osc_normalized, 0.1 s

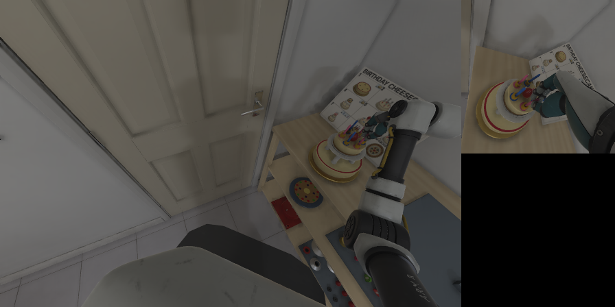R 633 -284 236, 9 1 -100, 98 18 9, 0, tips 15 39 124, 24 54 125, 6 52 125, -10 40 65, -21 40 58. Base. Camera 61 23 695, 55 22 -80, 37 -93 0

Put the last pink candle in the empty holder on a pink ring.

[-0.002, 0.001, -0.011, 0.000, 0.000, 0.000, 1.00, 0.000, 0.000, 0.000, 0.000, 0.000, 0.000, 0.000, 0.000, 0.000, 0.000, 0.000, 0.000, 0.000, 0.000, 0.000, 0.000, 0.000, 0.000]
